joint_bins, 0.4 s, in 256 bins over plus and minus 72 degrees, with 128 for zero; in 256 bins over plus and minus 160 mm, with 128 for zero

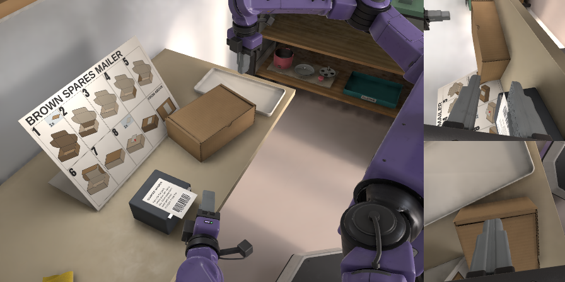R joints 106 30 84 75 -37 -118 3, 578 -147 171, -1 0 -100, -99 14 1, 0. L joints 72 110 81 132 8 -36 -26, 404 265 98, 55 -80 -25, 4 32 -95, 35. Torso joints 657. Base. Camera 112 608 794, 42 -54 -73, -80 -60 -2

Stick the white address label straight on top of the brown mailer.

128 128 128 128 128 128 128 0 140 134 106 124 156 124 116 81 128 128 128 128
